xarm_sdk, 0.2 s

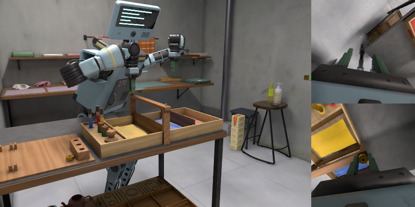R 339 -323 184, 1 0 -100, -69 73 0, 27. L 402 165 257, 0 0 -100, -2 -100 0, 60. Base. Camera 927 -1371 377, -39 90 -21, 92 40 -1
right.set_servo_cartesian([339.0, -323.3, 184.2, -179.7, 0.2, -136.6])
right.set_gripper_position(211)
left.set_servo_cartesian([402.3, 164.7, 256.8, 179.9, 0.1, -1.0])
left.set_gripper_position(465)
base.move(0.0, 0.0, 0.0)

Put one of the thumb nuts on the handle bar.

right.set_servo_cartesian([339.0, -323.3, 182.2, -179.8, 0.2, -136.7])
right.set_gripper_position(182)
base.move(0.0, 0.1, 0.0)
